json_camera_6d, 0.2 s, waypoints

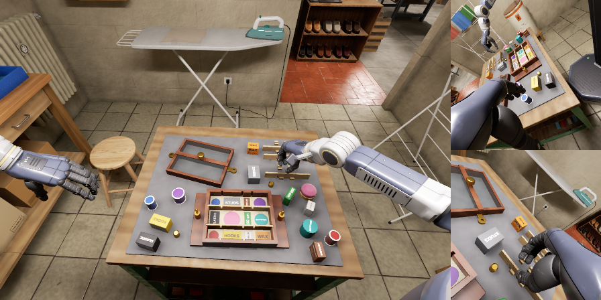R 202 54 732, -7 65 76, -32 -73 60, 17, tips 15 31 124, 24 63 125, 6 63 125, -10 40 66, -21 39 59. L -397 116 550, 0 67 74, -100 4 -4, 96, tips 15 12 123, 21 -106 124, 4 -106 125, -13 -107 122, -28 -104 102. Base. Camera 697, 0 -67 -74
{"right": {"position": [0.202, 0.054, 0.732], "rotation": [-0.945, 0.199, -0.260, -0.320, -0.733, 0.601], "gripper": 0.017, "thumb": [0.015, 0.031, 0.124], "index": [0.024, 0.063, 0.125], "middle": [0.006, 0.063, 0.125], "ring": [-0.010, 0.040, 0.066], "little": [-0.021, 0.039, 0.059]}, "left": {"position": [-0.397, 0.116, 0.550], "rotation": [0.060, 0.741, -0.669, -0.998, 0.044, -0.040], "gripper": 0.096, "thumb": [0.015, 0.012, 0.123], "index": [0.021, -0.106, 0.124], "middle": [0.004, -0.106, 0.125], "ring": [-0.013, -0.107, 0.122], "little": [-0.028, -0.104, 0.102]}, "base": [0.000, 0.000, 0.000]}

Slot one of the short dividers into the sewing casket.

{"right": {"position": [0.215, 0.046, 0.745], "rotation": [-0.994, 0.066, -0.091, -0.109, -0.766, 0.633], "gripper": 0.016, "thumb": [0.015, 0.031, 0.124], "index": [0.024, 0.063, 0.125], "middle": [0.006, 0.063, 0.125], "ring": [-0.010, 0.040, 0.066], "little": [-0.021, 0.039, 0.059]}, "left": {"position": [-0.397, 0.116, 0.550], "rotation": [0.060, 0.741, -0.669, -0.998, 0.044, -0.040], "gripper": 0.096, "thumb": [0.015, 0.012, 0.123], "index": [0.021, -0.106, 0.124], "middle": [0.004, -0.106, 0.125], "ring": [-0.013, -0.107, 0.122], "little": [-0.028, -0.104, 0.102]}, "base": [0.000, 0.000, 0.000]}
